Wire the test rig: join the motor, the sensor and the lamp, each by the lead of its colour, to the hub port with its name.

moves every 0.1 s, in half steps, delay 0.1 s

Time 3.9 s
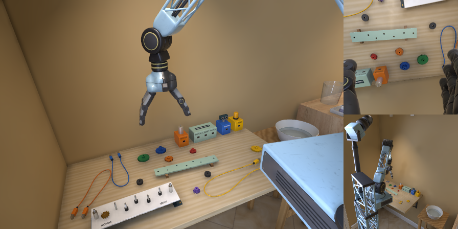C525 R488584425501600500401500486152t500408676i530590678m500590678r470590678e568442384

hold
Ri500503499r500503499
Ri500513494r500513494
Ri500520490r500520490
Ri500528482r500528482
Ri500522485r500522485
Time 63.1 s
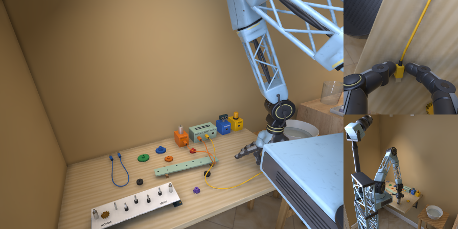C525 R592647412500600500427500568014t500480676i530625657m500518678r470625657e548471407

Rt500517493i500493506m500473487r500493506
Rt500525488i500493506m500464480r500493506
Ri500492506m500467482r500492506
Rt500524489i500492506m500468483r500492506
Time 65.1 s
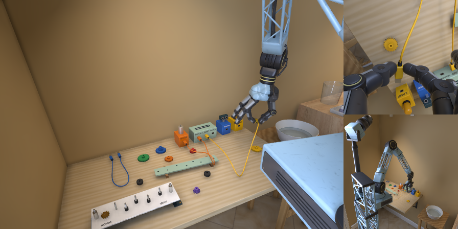C525 R592611453487599499401487504009t500481675i530595676m500513676r470598675e572447395

R519570578500450514500e537576608
R521580578500450514500e543584609
R518582573500458512500e540586599
R510576568500466512500e532582583
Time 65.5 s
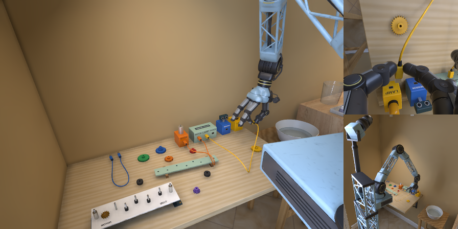C525 R596623469480598491408478469009t500481675i530595676m500513676r470598675e579461416

R498562558501478508500
R491552549
R486542540
R487534534502500500500
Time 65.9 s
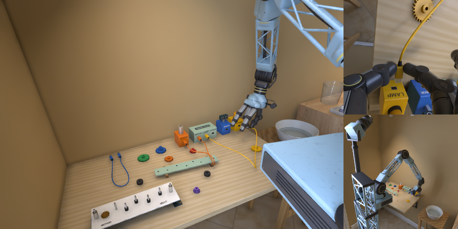C525 R596636482476596486416473454009t500481675i530595676m500513676r470598675e582476430

R491522523
R495510509
hold
R500498500
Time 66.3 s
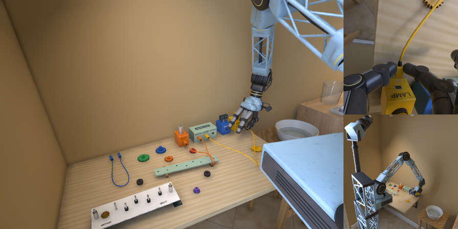C525 R594642486476596486416473453009t500481675i530595676m500513676r470598675e582481433

Rm500469484r500499500
R497500504502498498500
R491500509507492493500
R488502514508490489500t500524488r500497501
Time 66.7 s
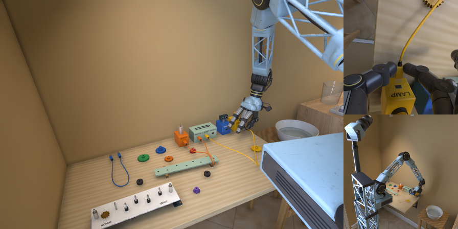C525 R594641487477596487416473453009t500482675i530595676m500513676r470597675e582481433

R490502513
R494500511
R499500506502500500500
R499500504
